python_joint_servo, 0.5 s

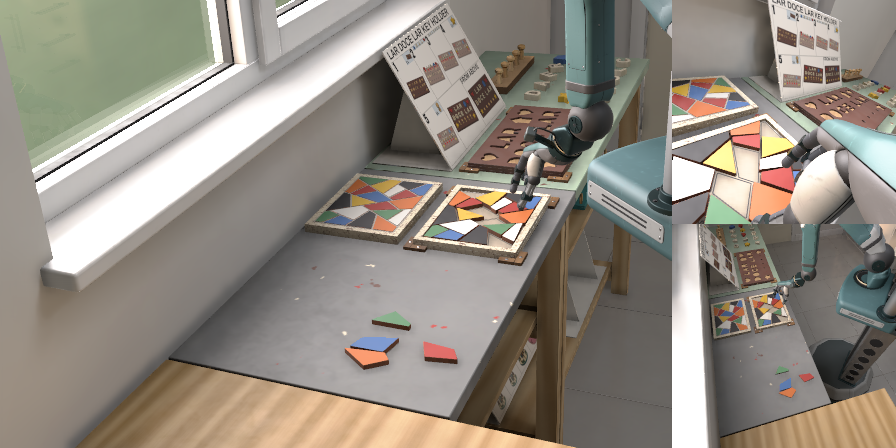R joints -12 43 140 -46 39, 466 121 67, 12 42 -90, 95 -31 -2, 41, tips 15 8 124, 15 85 125, 6 43 74. Torso joints 662. Base. Camera -1030 974 866, 85 -28 -44, -34 -94 -8
arm.servo_j([-0.212, 0.753, 2.445, -0.803, 0.688])
arm.gripper.move(0.041)
arm.move_thumb(0.015, 0.008, 0.124)
arm.move_index(0.015, 0.085, 0.125)
arm.move_middle(0.006, 0.043, 0.074)
torso.move(0.662)
base.move(0.000, 0.000, 0.000)

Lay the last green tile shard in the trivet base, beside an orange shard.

arm.servo_j([-0.226, 0.737, 2.455, -0.797, 0.685])
arm.gripper.move(0.031)
arm.move_thumb(0.015, 0.020, 0.124)
arm.move_index(0.015, 0.073, 0.125)
arm.move_middle(0.006, 0.044, 0.074)
